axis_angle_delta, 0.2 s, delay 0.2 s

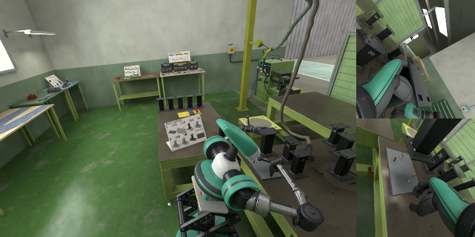R 478 52 113, 1 1 -100, 65 76 1, 22, tips 15 28 124, 24 66 125, 6 65 126, -10 40 66, -21 39 60. L 533 225 349, 5 -99 13, -100 -4 5, 69, tips 6 -4 124, 18 -87 125, 3 -88 126, -13 -90 122, -28 -105 102. Base. Camera -235 -795 1075, 7 89 -44, 99 -12 -8

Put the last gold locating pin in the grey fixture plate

right position: -0.1 0.0 0.1; rotation: -0.53 0.67 0.51 0.9; thumb: 0.0 0.0 0.0; index: 0.1 0.0 0.0; ring: 0.0 0.0 0.0; little: 0.1 0.0 -0.1
left position: -0.6 0.2 -6.3; rotation: 0.49 0.21 -0.85 1.4; gripper: 5.4; thumb: 1.1 -4.1 -0.6; index: 0.2 2.3 -0.2; middle: 0.1 1.2 -0.1; ring: 0.0 0.6 0.0; little: 0.0 0.2 0.2
base: 0.0 0.0 0.0
